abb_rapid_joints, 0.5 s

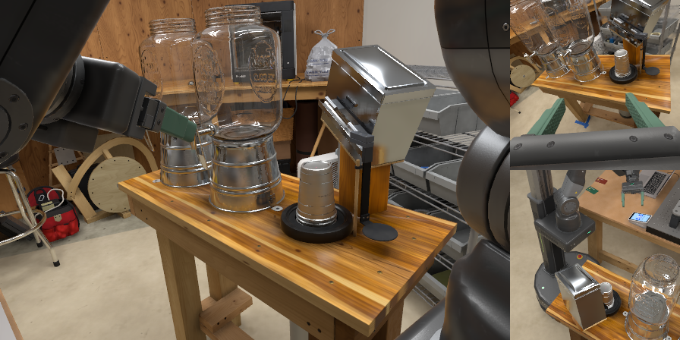R joints -66 27 112 -54 86 -24, 382 188 343, 58 -68 -44, -80 -56 -19, 90. Torso joints 472. Camera 20 290 410, 78 -52 -35, -57 -82 -6
MoveAbsJ [-66.1,26.8,112.1,-54.3,85.6,-24.5], vmax, fine, tool0;
g_MoveTo 90.0;
Set_torso [472.5];

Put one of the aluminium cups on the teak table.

MoveAbsJ [-55.0,21.5,109.9,-41.8,77.4,-16.2], vmax, fine, tool0;
